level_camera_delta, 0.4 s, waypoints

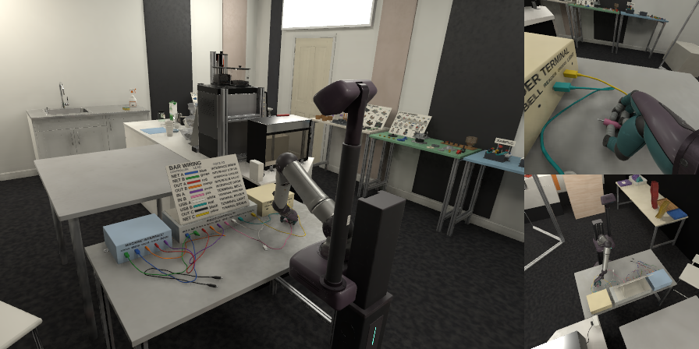R 178 901 1693, -20 88 43, 91 0 41, 0, tips 18 34 106, 19 54 108, 7 43 71, -10 40 63, -21 39 57. Base. Camera 901, 1 34 94, 100 -4 0

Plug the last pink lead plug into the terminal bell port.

R499479501500500500499t500504497i501493495m500500495r500500495l501501497 B500500500
